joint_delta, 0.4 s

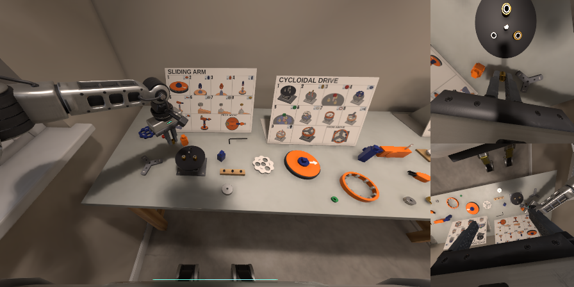R joints 156 1 -115 53 -24 115 -128, 341 -17 613, 0 0 -100, 0 100 0, 110. L joints 86 34 -102 83 -92 76 -85, 504 170 111, 0 0 -100, -71 71 0, 14. Torso joints 458. Base. Head 0 49. Camera 118 0 529, 66 0 -75, 0 -100 0

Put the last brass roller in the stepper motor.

R500499500499500500500500 L512429510544498524465486 B500500500
